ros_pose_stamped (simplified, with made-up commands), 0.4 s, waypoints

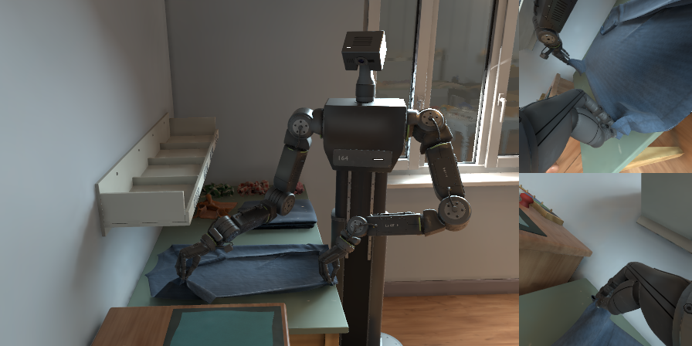R 468 -534 112, 37 -25 -89, 52 -74 42, 0, tips 13 33 105, 18 42 105, 7 43 105, -10 38 102, -23 40 92. L 308 -91 58, 21 5 -98, -21 98 1, 0, tips 13 -28 104, 18 -40 105, 4 -39 106, -11 -38 102, -23 -40 92. Base. Camera 1660 8 867, -92 -22 -31, -23 97 -2
right_pose: {position: {x: 0.4681, y: -0.5340, z: 0.1117}, orientation: {x: 0.923, y: 0.309, z: 0.140, w: 0.183}}
right_gripper: {position: 0.0000}
right_thumb: {thumb_x: 0.0126, thumb_y: 0.0330, thumb_z: 0.1048}
right_index: {index_x: 0.0183, index_y: 0.0417, index_z: 0.1054}
right_middle: {middle_x: 0.0067, middle_y: 0.0426, middle_z: 0.1050}
right_ring: {ring_x: -0.0104, ring_y: 0.0382, ring_z: 0.1024}
right_little: {little_x: -0.0231, little_y: 0.0401, little_z: 0.0917}
left_pose: {position: {x: 0.3078, y: -0.0906, z: 0.0578}, orientation: {x: -0.104, y: 0.989, z: 0.014, w: 0.108}}
left_gripper: {position: 0.0000}
left_thumb: {thumb_x: 0.0134, thumb_y: -0.0282, thumb_z: 0.1040}
left_index: {index_x: 0.0180, index_y: -0.0399, index_z: 0.1048}
left_middle: {middle_x: 0.0036, middle_y: -0.0395, middle_z: 0.1055}
left_ring: {ring_x: -0.0109, ring_y: -0.0378, ring_z: 0.1017}
left_little: {little_x: -0.0233, little_y: -0.0397, little_z: 0.0918}
base: {forward: 0.0000, left: 0.0000, turn_left: 0.000}

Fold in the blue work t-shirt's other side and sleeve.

right_pose: {position: {x: 0.4058, y: -0.5463, z: 0.1355}, orientation: {x: 0.912, y: 0.285, z: 0.187, w: 0.227}}
right_thumb: {thumb_x: 0.0172, thumb_y: 0.0686, thumb_z: 0.0842}
right_index: {index_x: 0.0153, index_y: 0.0202, index_z: 0.0942}
right_middle: {middle_x: 0.0044, middle_y: 0.0329, middle_z: 0.0996}
right_ring: {ring_x: -0.0104, ring_y: 0.0383, ring_z: 0.1023}
right_little: {little_x: -0.0232, little_y: 0.0408, little_z: 0.0917}
left_pose: {position: {x: 0.2809, y: -0.0964, z: 0.0671}, orientation: {x: -0.103, y: 0.983, z: 0.022, w: 0.148}}
left_thumb: {thumb_x: 0.0172, thumb_y: -0.0615, thumb_z: 0.0867}
left_index: {index_x: 0.0150, index_y: -0.0210, index_z: 0.0944}
left_middle: {middle_x: 0.0044, middle_y: -0.0285, middle_z: 0.0990}
left_ring: {ring_x: -0.0108, ring_y: -0.0385, ring_z: 0.1021}
left_little: {little_x: -0.0232, little_y: -0.0396, little_z: 0.0918}
base: {forward: -0.0001, left: 0.0000, turn_left: 0.000}
